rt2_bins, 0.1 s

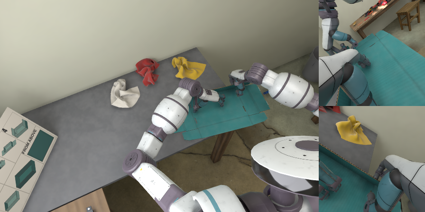R 744 -263 784, -13 0 -99, 99 -3 -13, 25, tips 24 27 133, 25 90 135, 8 54 92. L 692 -82 756, 1 -1 -100, 3 100 -1, 119, tips 21 20 148, 30 -135 150, 7 -138 149. Base. Camera 47 354 2007, 51 -12 -85, -29 -96 -4

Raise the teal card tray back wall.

0 125 128 127 128 129 128 204 128 128 128 128 128 128 128 128 128 128 128 128 128 128 128 0 128 128 128 128 128 128 128 128 128 128 128 128
